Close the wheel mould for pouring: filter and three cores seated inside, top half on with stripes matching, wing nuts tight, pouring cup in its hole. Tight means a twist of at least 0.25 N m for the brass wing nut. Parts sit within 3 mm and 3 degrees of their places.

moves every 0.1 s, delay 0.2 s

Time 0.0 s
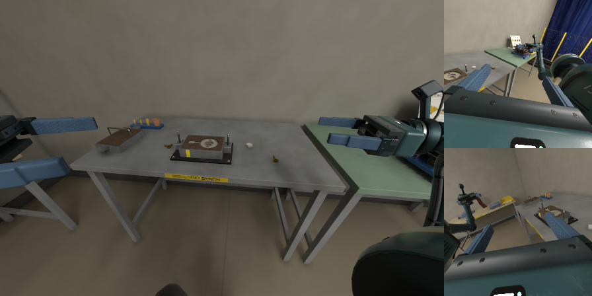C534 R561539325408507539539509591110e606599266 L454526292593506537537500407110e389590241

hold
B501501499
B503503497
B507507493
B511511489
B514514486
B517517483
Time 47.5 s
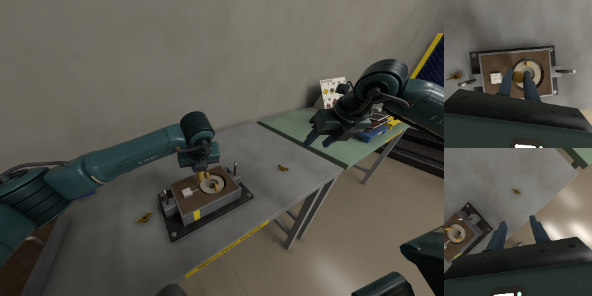C534 R574562345500590544600500500048e627542275 L489585345491588546598501519023e426552288

L507512504
hold
hold
hold
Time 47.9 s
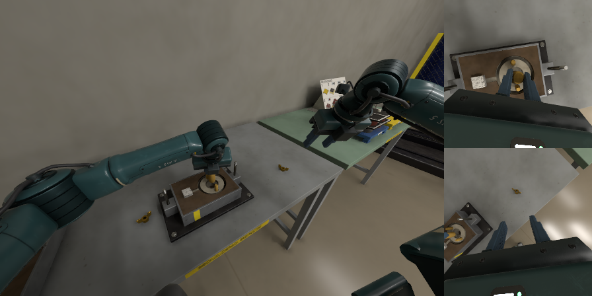C534 R574562345500590544600500500048e627542275 L493590347493588547599501514023e430554289

hold
L499505500
L499511500
L499514500501500500500
L499512500
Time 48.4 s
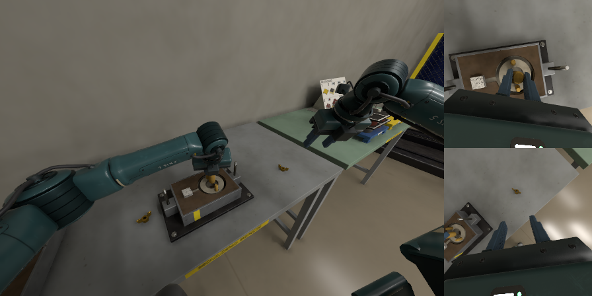C534 R574562345500590544600500500048e627542275 L493592347493588546599501514023e429556289

L500510500
L500510499
L500509499
L500508500
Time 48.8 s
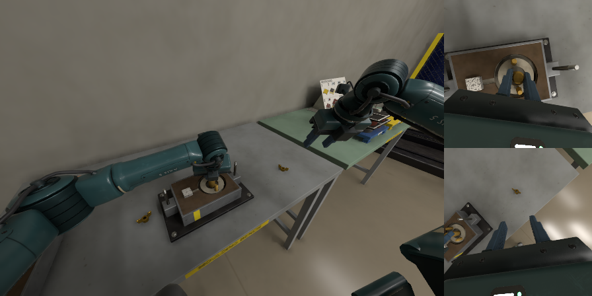C534 R574562345500590544600500500048e627542275 L493598347493588547599501514023e429558288

L500505500
hold
hold
L500501500499500500518
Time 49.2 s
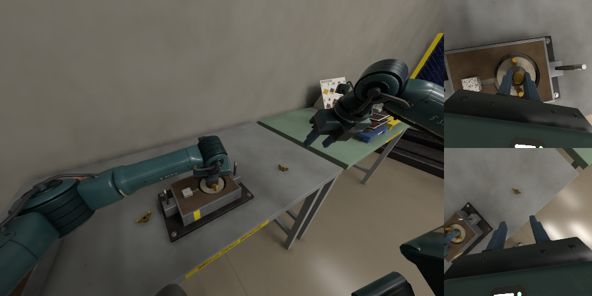C534 R574562345500590544600500500048e627542275 L493599347493588548599501514023e429559288

hold
hold
hold
hold
hold
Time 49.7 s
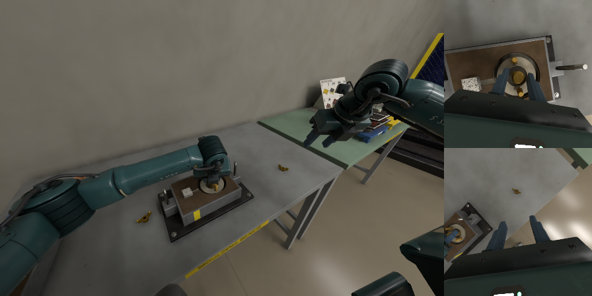C534 R574562345500590544600500500048e627542275 L493600347493588547599501514041e429559288

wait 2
L500487500
L498473500
L492464501500499500500
L484462501500498500500
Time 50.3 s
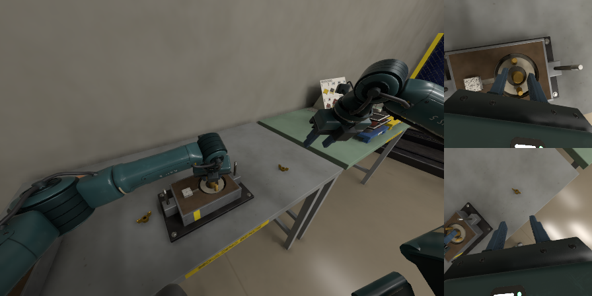C534 R574562345500590544600500500048e627542275 L493594347493588547599501514041e429556288

L477457501500497500500
L473454501500496500500
L468455497500495500500
L463460492500495500500
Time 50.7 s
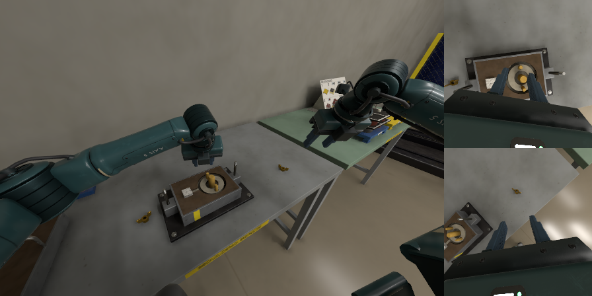C534 R574562345500590544600500500048e627542275 L482573348490588547598500520041e423547288

L457470486500495500500e466479486
L453479480499495500500e458475479
L452488475499494500500e457481475
L452495472499494500500e456487470
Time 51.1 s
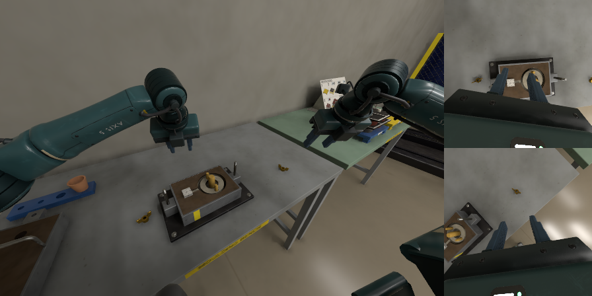C534 R574562345500590544600500500048e627542275 L466562342488588546597500526041e409538282

L452499470499494500500e457490466
L451500470499495500500e459496463
L452501470499495500500e463502462
L452501470499495500500
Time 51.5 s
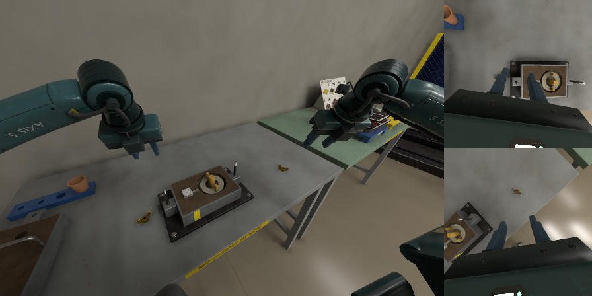C534 R574562345500590544600500500048e627542275 L442560328484588544594499535041e390534268

L452501471499495500500
L452501471499495500500
L452501470500496500500
L452501470500495501500
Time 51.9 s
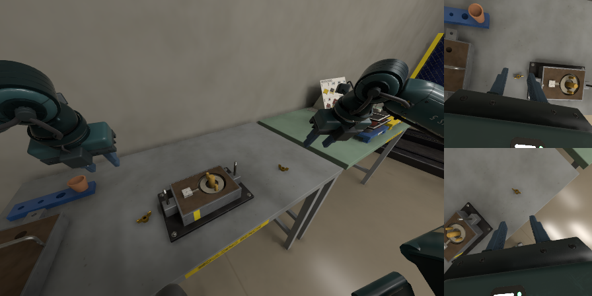C534 R574562345500590544600500500048e627542275 L421560315482589542591499541041e377536249

L452500470499495501500
L452500471499495500500
L452500471499495500500
L452500470499495500500
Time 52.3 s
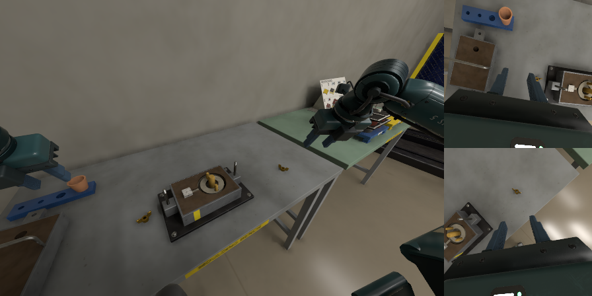C534 R574562345500590544600500500048e627542275 L400561303479589541588499548041e369539227

L453500471499494500500
L454500472500494500500
L460500476500496500500
L469499481
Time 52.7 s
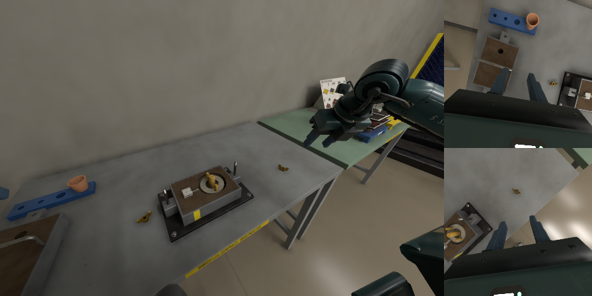C534 R574562345500590544600500500048e627542275 L379561290476589538584499554041e368541206

L483499489
L494500496
hold
hold
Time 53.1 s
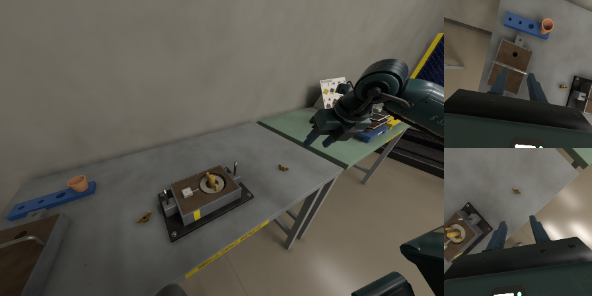C534 R574562345500590544600500500048e627542275 L373561286476589538584499555041e369542198

hold
B499500505
B498500513
B497500523
L500500500 B495499532
